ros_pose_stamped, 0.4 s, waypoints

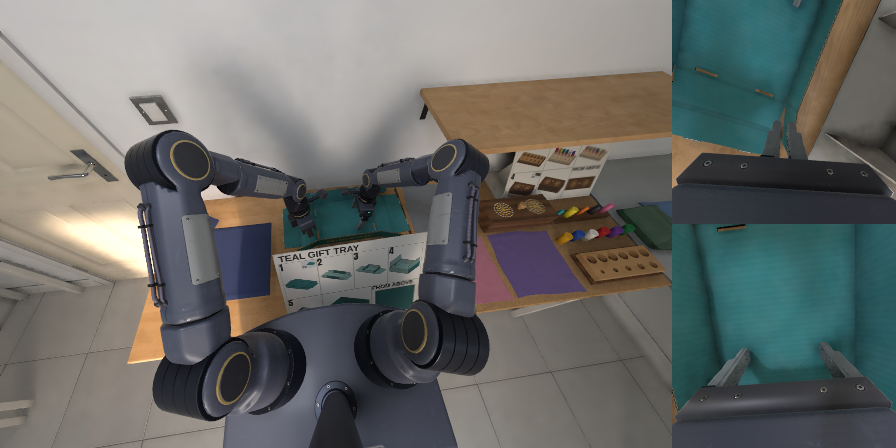R 557 -169 17, 0 21 -98, 100 2 0, 100. L 460 28 95, -9 -13 -99, -95 -29 13, 9. Base. Head -8 58. Camera 41 -10 809, 52 -7 -85, -14 -99 0
right_pose: {position: {x: 0.5566, y: -0.1691, z: 0.0165}, orientation: {x: -0.698, y: -0.709, z: -0.073, w: 0.074}}
right_gripper: {position: 0.1002}
left_pose: {position: {x: 0.4602, y: 0.0277, z: 0.0951}, orientation: {x: 0.802, y: -0.592, z: 0.002, w: 0.081}}
left_gripper: {position: 0.0087}
base: {forward: 0.0000, left: 0.0000, turn_left: 0.000}
head: {pan: -0.138, tilt: 1.011}

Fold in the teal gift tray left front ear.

right_pose: {position: {x: 0.5562, y: -0.1685, z: 0.0115}, orientation: {x: -0.698, y: -0.708, z: -0.075, w: 0.075}}
right_gripper: {position: 0.1001}
left_pose: {position: {x: 0.3960, y: 0.0627, z: 0.0893}, orientation: {x: 0.839, y: -0.538, z: -0.038, w: 0.077}}
left_gripper: {position: 0.0000}
head: {pan: -0.140, tilt: 1.011}
